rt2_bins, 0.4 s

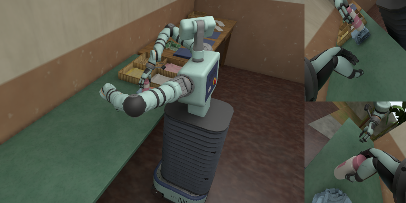R 338 59 233, 0 0 -100, 29 96 0, 46, tips 13 12 104, 18 71 105, 3 70 105. L 382 304 197, 0 0 -100, -30 95 0, 25, tips 13 -21 104, 17 -58 105, 4 -58 105. Base. Camera -263 1121 1016, 37 -71 -60, -88 -47 2

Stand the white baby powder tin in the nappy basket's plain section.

0 128 129 128 128 128 128 158 128 128 128 128 128 128 128 128 128 128 129 128 128 128 128 177 128 128 128 128 128 128 128 128 128 129 110 128
